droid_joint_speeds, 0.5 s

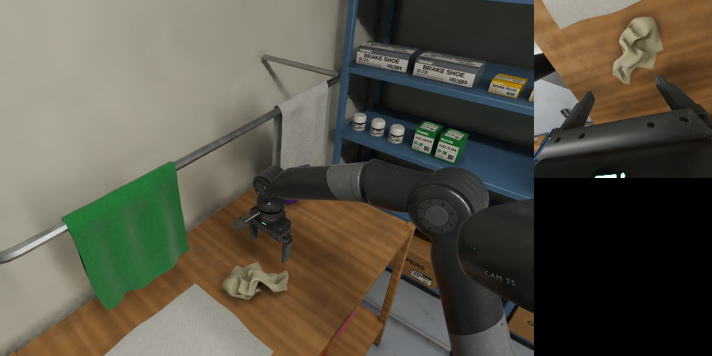R joints -25 23 20 94 -8 62 94, 491 378 1016, 2 4 -100, 74 67 5, 110. Camera -207 418 1760, 81 -5 -59, -7 -100 -2

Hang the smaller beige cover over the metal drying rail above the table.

[-0.03, 0.11, -0.01, -0.05, -0.06, 0.04, -0.06, 0.00]
